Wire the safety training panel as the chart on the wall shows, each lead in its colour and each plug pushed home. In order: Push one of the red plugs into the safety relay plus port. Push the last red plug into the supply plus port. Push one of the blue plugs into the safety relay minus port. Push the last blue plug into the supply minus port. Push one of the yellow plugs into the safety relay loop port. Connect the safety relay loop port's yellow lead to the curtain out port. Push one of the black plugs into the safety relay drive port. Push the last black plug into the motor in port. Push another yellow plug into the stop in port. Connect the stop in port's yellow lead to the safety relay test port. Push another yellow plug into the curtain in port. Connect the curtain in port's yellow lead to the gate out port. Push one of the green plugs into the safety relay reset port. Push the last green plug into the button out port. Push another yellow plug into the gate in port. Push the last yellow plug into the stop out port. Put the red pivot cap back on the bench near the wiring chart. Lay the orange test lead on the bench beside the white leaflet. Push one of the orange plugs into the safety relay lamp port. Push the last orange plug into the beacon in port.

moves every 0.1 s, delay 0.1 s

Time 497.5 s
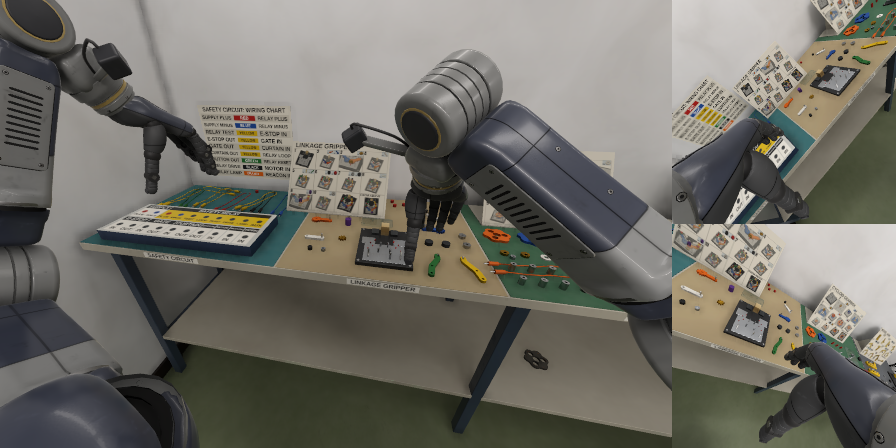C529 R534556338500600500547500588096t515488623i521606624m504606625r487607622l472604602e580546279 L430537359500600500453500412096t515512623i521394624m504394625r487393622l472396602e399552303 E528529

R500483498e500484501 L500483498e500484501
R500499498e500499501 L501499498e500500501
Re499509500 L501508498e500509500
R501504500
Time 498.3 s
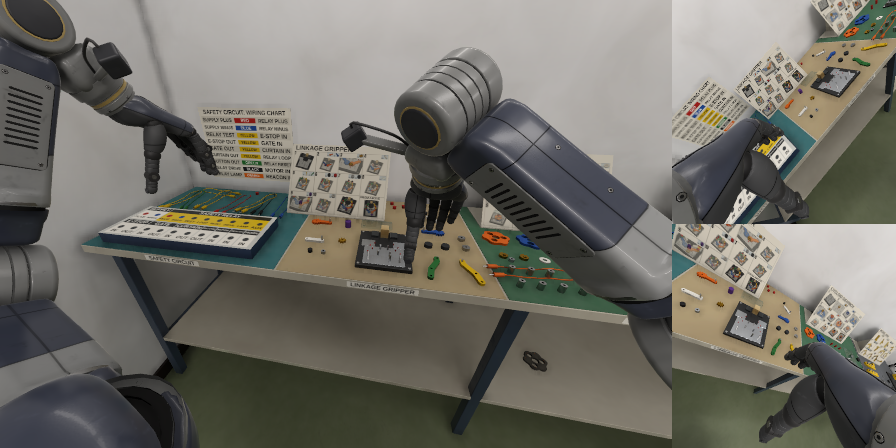C529 R534556337500600500547500588096t515488623i521606624m504606625r487607622l472604602e579545279 L430537359500600500453500412096t515512623i521394624m504394625r487393622l472396602e399551303 E528529

Ri498500500m500481499r500489501l500498501
Ri496500500m500456485r500458494l502476507
Ri495500500m502445462r502437467l506446496
Rm502459456r503449448l507439468
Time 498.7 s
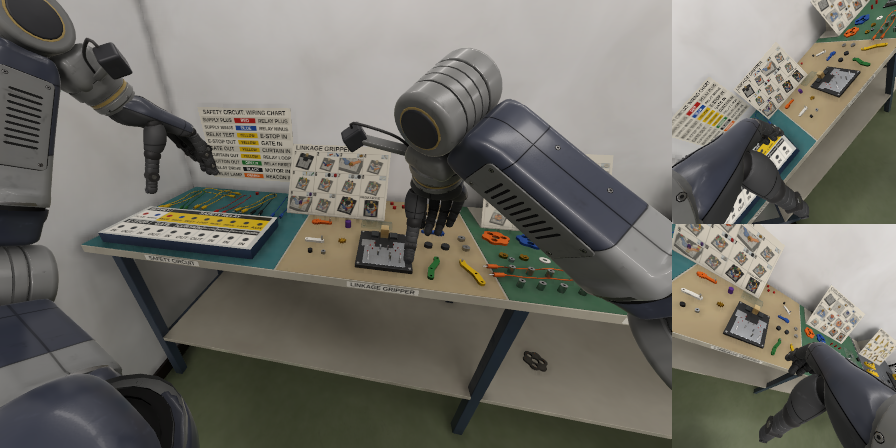C529 R534556337500600500547500588080t515488623i517606624m504561609r488562613l474577609e579545279 L430537359500600500453500412096t515512623i521394624m504394625r487393622l472396602e399551302 E528529

Ri498500500m502483469r502477457l505462455
Rl501489465
Rm500499494r500500495l500500486
Rm500500496r500500498l501500497
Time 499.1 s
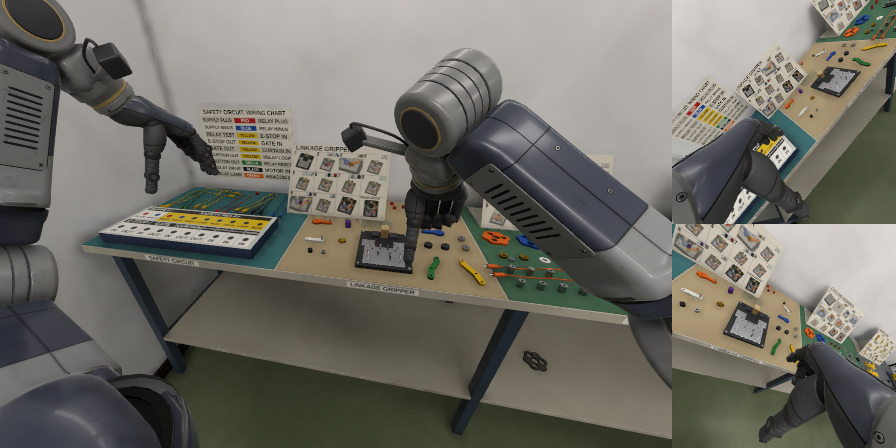C529 R534556337500600500547500588072t515488623i516605624m506544578r490539571l478538564e580545279 L430537359500600500453500412096t515512623i521394624m504394625r487393622l472396602e399551302 E528529

Rm500500497r500500498l501500498
Rr500500498 Li501500500r500511501l500502501
Rr500500498l500500498 Li502500500m501500500r500542494l502524507
Rr500500498 Li502500500m502500500r502563467l506554496
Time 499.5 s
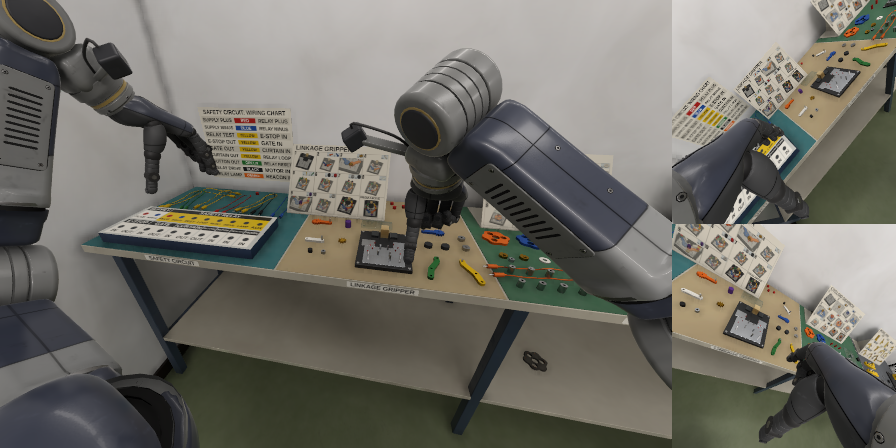C529 R534556337500600500547500588072t515488623i515606624m506544575r490539568l479538561e580545279 L430537359500600500453500412096t515512623i522395624m504394625r487410622l472402605e399551302 E528529

Rl500500499 Lr503551448l507561468
Rr500501499l500501499 Lr502523457l505538455
Rr500501499 Ll501511465
Ll500500486
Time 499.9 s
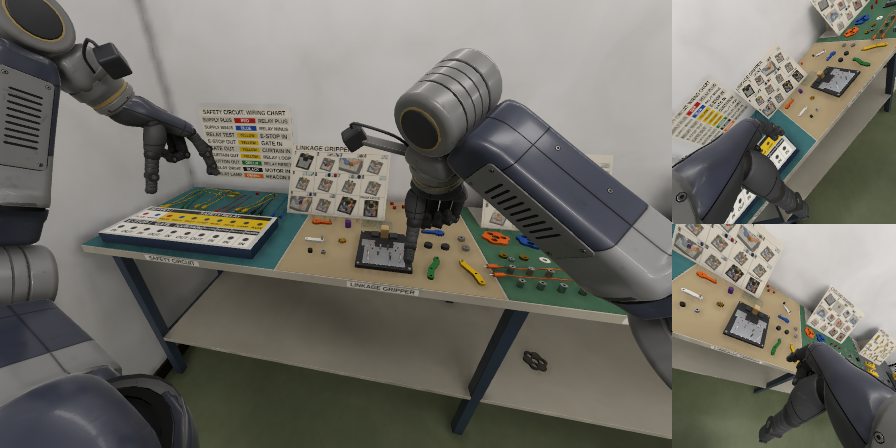C529 R534556337500600500547500588072t515488623i515606624m506544575r490540566l479539560e580545279 L430537359500600500453500412096t515512623i523394624m506394625r490460571l479462566e399551302 E528529

Lr500500498l501500497
Lr500500498l501500498
R501497500501500500500 Lr500500498
R502494502503499501500e500504501 Lr500500498l500500498
R503490504505498501500e500507502 Lr500500498
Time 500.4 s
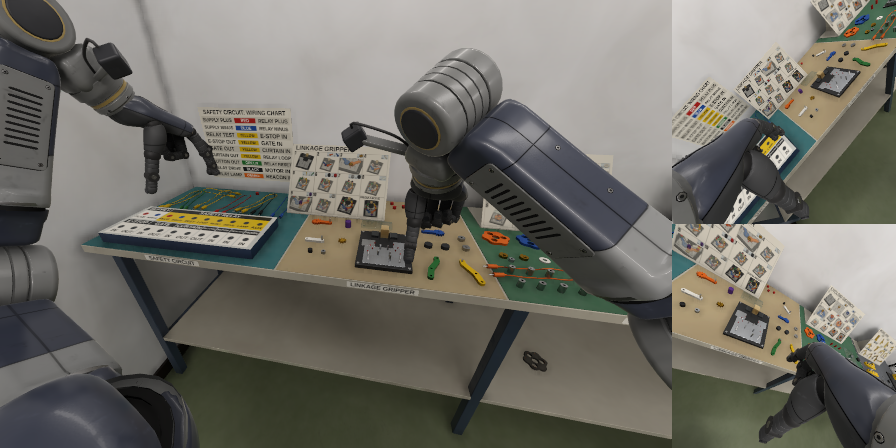C529 R534556338500600500547500588072t515488623i515606624m506544575r490540566l479539560e579545279 L430537359500600500453500412096t515512623i523394624m506394625r490461569l479462562e399551302 E528529

R505487506507498501500e500508503 Ll500500499
R507483507508498502500e500510503 Ll500499499
R510480509510498503500e501513503 Lr500499499
R514478510511499503500e499514504
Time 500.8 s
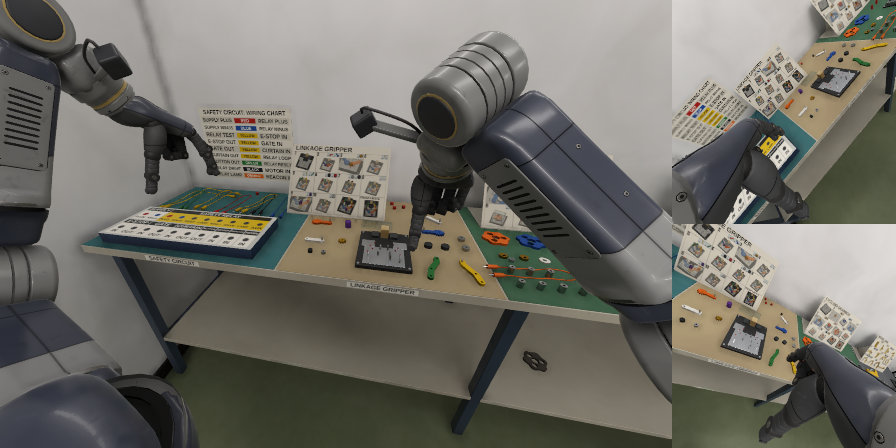C529 R536550341497599510544492589072t515488623i515606624m506544575r490540566l479539560e580549280 L430537359500600500453500412096t515512623i523394624m506394625r490461567l479461560e399551302 E528529

R520475511512500502500e499517504
R527473511514501502500e499517504
R535473510514504503500e499519504
R501499498500500500500e498500501
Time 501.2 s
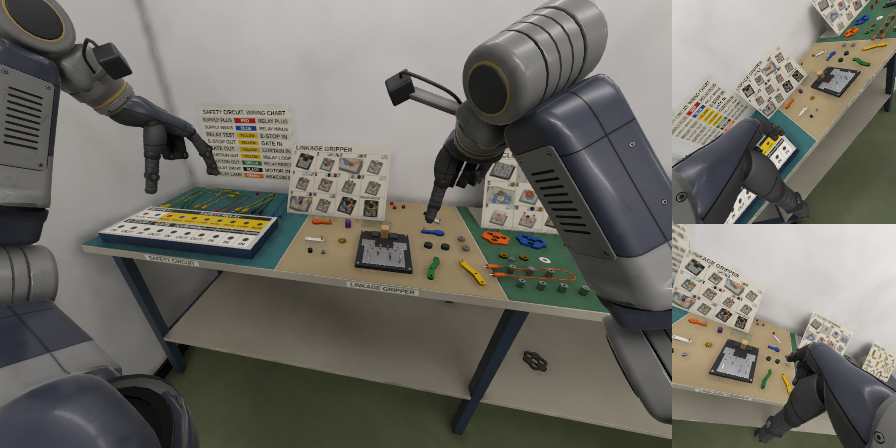C529 R547537348493595531545476586072t515488623i515606624m506544575r490540566l479539560e579557282 L430537359500600500453500412096t515512623i523394624m506394625r490460566l479461560e399551302 E528529

Re499492499
R492504496
hold
hold
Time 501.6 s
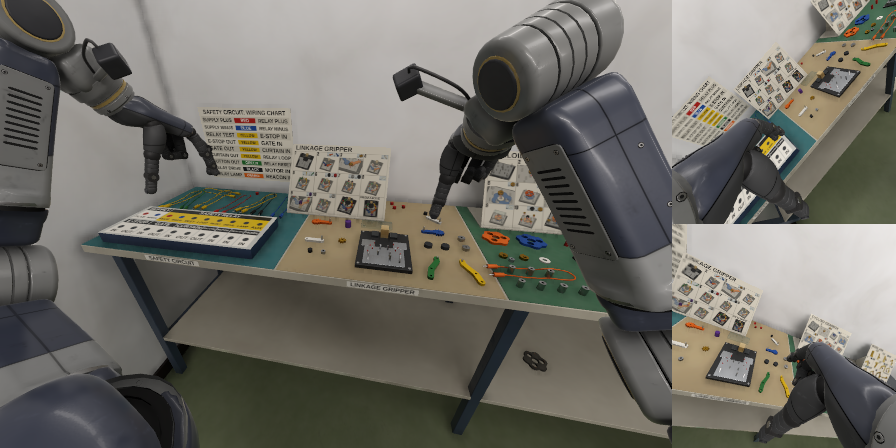C529 R545539348493596528544478587072t515488623i515606624m506544575r490540566l479539560e579555282 L430537359500600500453500412096t515512623i523394624m506394625r490460566l479461560e399551302 E528529

hold
L502500499
L506503504500501500500
L514509511500502499500
